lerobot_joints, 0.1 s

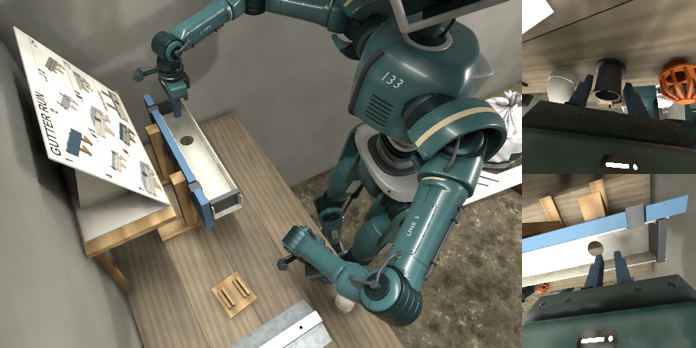R joints 93 38 -97 73 -88 81 20, 582 -245 280, 8 2 -100, 25 -97 0, 20. L joints 67 45 -117 103 -95 73 46, 243 240 34, -49 13 -86, -26 -96 0, 55. Torso joints 503. Base. Camera 533 585 1043, -15 -58 -80, -97 24 0
{"right_j1.pos": 92.9, "right_j2.pos": 37.8, "right_j3.pos": -97.1, "right_j4.pos": 72.7, "right_j5.pos": -87.8, "right_j6.pos": 81.0, "right_j7.pos": 20.1, "right_grip.pos": 18, "left_j1.pos": 66.5, "left_j2.pos": 44.9, "left_j3.pos": -117.1, "left_j4.pos": 103.4, "left_j5.pos": -95.3, "left_j6.pos": 73.1, "left_j7.pos": 45.8, "left_grip.pos": 50, "t1.pos": 503.5, "forward.pos": 0.0, "left.pos": 0.0, "turn_left.pos": 0.0}

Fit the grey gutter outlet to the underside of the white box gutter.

{"right_j1.pos": 92.9, "right_j2.pos": 37.8, "right_j3.pos": -97.1, "right_j4.pos": 72.7, "right_j5.pos": -87.8, "right_j6.pos": 81.0, "right_j7.pos": 20.1, "right_grip.pos": 18, "left_j1.pos": 66.5, "left_j2.pos": 44.8, "left_j3.pos": -117.1, "left_j4.pos": 103.4, "left_j5.pos": -95.3, "left_j6.pos": 73.2, "left_j7.pos": 45.8, "left_grip.pos": 18, "t1.pos": 503.5, "forward.pos": 0.0, "left.pos": 0.0, "turn_left.pos": 0.0}
